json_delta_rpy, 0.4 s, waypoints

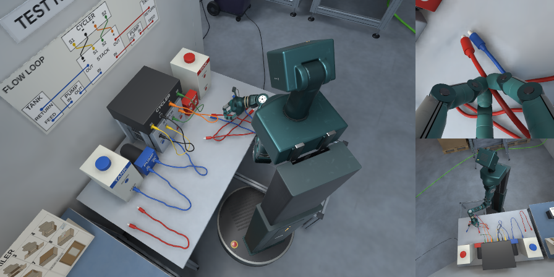R 482 10 903, 30 47 -83, -45 -70 -56, 0, tips 0 -4 152, 9 5 154, -9 5 154. Base. Camera -275 332 2055, 49 -13 -86, -36 -93 -6

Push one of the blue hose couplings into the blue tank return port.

{"arm": {"position": {"x": 47.9, "y": -61.8, "z": -7.8}, "rotation": {"roll": -0.3, "pitch": -0.2, "yaw": -21.1}, "thumb": {"thumb_x": 0.0, "thumb_y": 9.0, "thumb_z": -4.8}, "index": {"index_x": -13.9, "index_y": -8.1, "index_z": -8.3}, "middle": {"middle_x": 14.6, "middle_y": -8.4, "middle_z": -8.3}}}
